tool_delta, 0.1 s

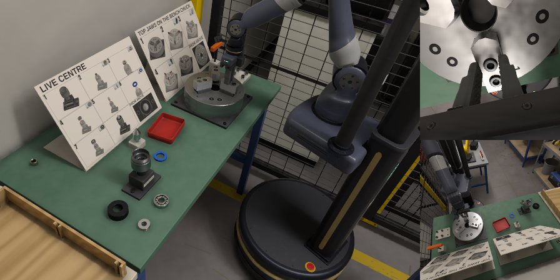R 156 728 1161, 0 100 0, 48 0 87, 24. Base. Camera 863, 7 67 74, 99 -11 0

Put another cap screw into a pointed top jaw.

R500500500500500500505 B500500500
